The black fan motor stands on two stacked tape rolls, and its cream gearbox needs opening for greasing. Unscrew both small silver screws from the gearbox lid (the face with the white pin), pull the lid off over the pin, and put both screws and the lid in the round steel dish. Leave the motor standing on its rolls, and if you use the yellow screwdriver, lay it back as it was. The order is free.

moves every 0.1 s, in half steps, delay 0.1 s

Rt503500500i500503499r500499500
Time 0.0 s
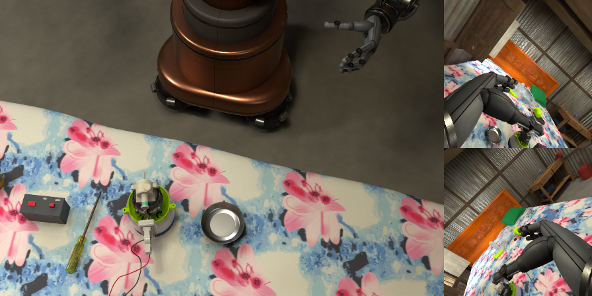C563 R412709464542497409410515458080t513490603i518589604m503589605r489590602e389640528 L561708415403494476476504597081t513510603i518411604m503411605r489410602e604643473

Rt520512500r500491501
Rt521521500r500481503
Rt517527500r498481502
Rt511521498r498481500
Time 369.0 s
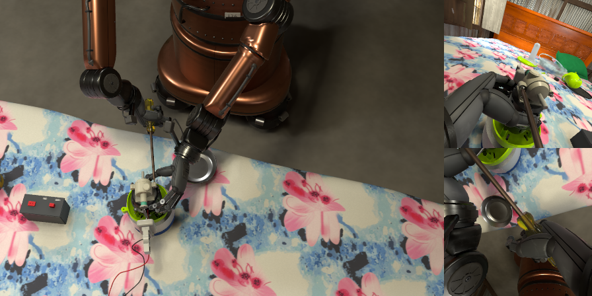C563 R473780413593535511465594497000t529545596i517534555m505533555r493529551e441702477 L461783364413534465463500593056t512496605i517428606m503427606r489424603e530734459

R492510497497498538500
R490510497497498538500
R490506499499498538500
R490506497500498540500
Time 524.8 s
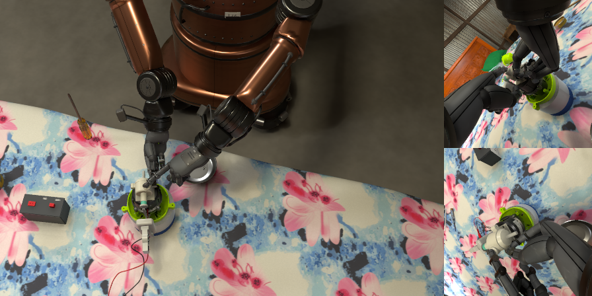C563 R464775370512518403478596515000t514533604i514546605m505538553r492536547e447706475 L477778371481597484580525554005t519440589i523379581m504466554r492468549e546725454

hold
Rt498506498
Rt499503499i500495498 Li500507507
Rt501500500i500501500
Rt500498500i500502500 Li500508508
Rt500497500i500503500 Li500509508
Li500509509
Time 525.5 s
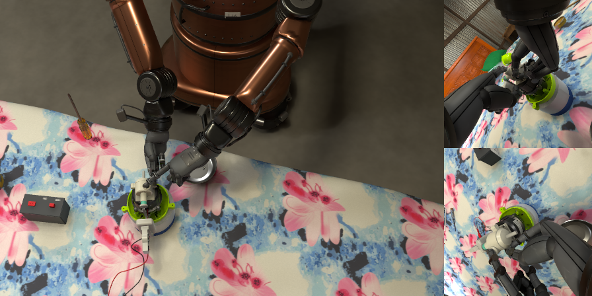C563 R465775370513518403478596515000t515532603i514548605m505538553r492536547e447706475 L477778371481597484581525554005t519440589i522379580m504466554r492468549e546725454

R500500500t500499500 Li500510510
Li500508509
Rt499499500i499502500m500499504r500499503 Li501507508
Rt499498501m500499503r500499504 Li501508508
Rt499497501m500499506r500499504 Li501508509
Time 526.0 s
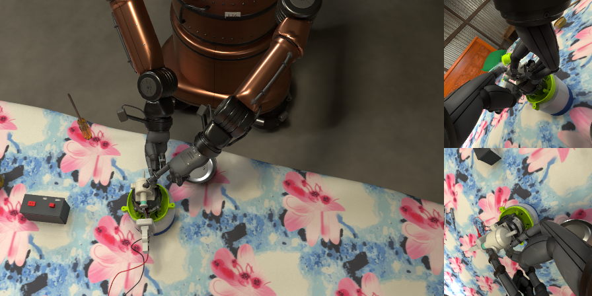C563 R465775371513519403478596516001t514530603i514550605m505538553r492536548e447706475 L477777371481597484581525554005t519440589i522379581m504466554r492468549e546725454

R500500500501500492500t499498501i500501500m500500504r500499505 Li501509509
R500500502502500480500m500500503r500499504
R498500500501500472500t499499500m500500502r500499503 Li501505505
R498500500501500468500m500500502r500500502 Li501504503
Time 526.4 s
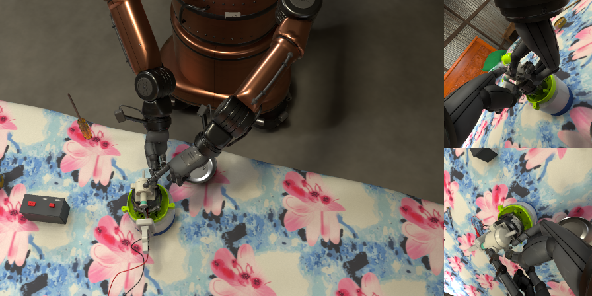C563 R465775371514519403485598517005t513527604i513552605m505537559r492534554e445707476 L477777371481597484580525554005t519440589i523379581m504466554r492468549e546725454

R498502500503498468500 Li501503503
R498500500503498468500m500500502 Li500505504
R498500500503500468500m500500502 Li500507507
R498500500501500470500 Li500508509
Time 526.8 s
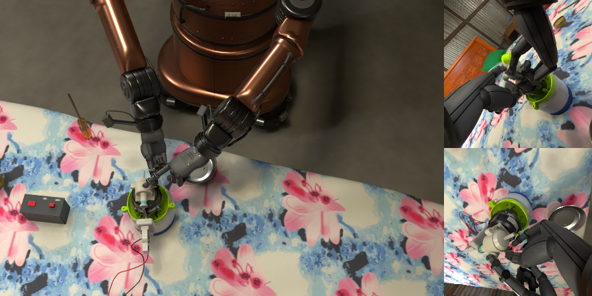C563 R465775371519517403510598519005t513526604i513552605m505536561r492534556e438712478 L477778371481597484581524554006t519440589i523378579m504466554r492468549e546725454

R498500500500500478500 Li500507508
Li501505507
R500500500500500498500
Li501506507
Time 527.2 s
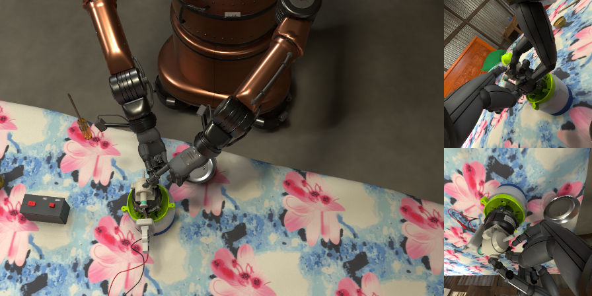C563 R465775371521515403525595520005t513526604i513552605m505536562r492534556e434718480 L477778371481597484581524554006t519440589i522378580m504466554r492468549e546725454

Li501509509
Li501506506
R498502498
Li501506506
